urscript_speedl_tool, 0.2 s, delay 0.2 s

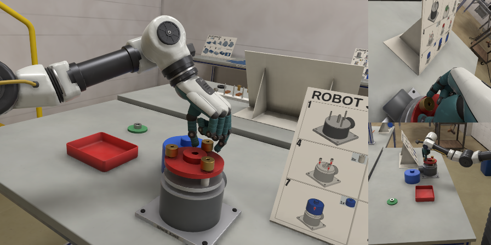R 65 237 557, -1 100 2, 94 1 -35, 19, tips 15 23 124, 15 70 125, 6 43 74, -9 41 66, -21 39 60. Base. Camera 387, 3 33 94, 100 -8 0

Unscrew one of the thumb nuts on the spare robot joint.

speedl(in_tool([-0.001, 0.000, -0.002, 0.00, 0.00, 0.00]), a=5)
rq_move(205)
set_thumb([0.000, 0.000, 0.000])
set_index([0.000, 0.000, 0.000])
set_middle([0.000, 0.000, 0.000])
set_ring([0.000, 0.000, 0.000])
set_little([0.000, 0.000, 0.000])
set_base([0.000, 0.000, 0.00])
